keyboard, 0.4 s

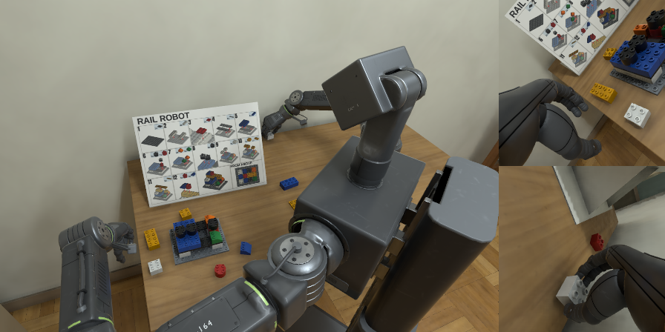R 117 759 1122, -19 93 33, -86 0 -50, 30, tips 12 16 104, 20 59 105, 5 58 105, -9 34 55, -18 33 50. L -284 677 459, 1 100 0, 6 0 -100, 41, tips 13 -13 104, 20 -66 105, 6 -67 106, -9 -34 55, -18 -32 50. Base. Camera 789, 3 64 76, 100 -4 0

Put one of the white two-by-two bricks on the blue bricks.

R> a1 r23 s1 x19 thumb 2 29 -9 index -1 -16 -4 middle -1 -9 -5 ring 0 0 -2 little 1 0 -2 L> x1
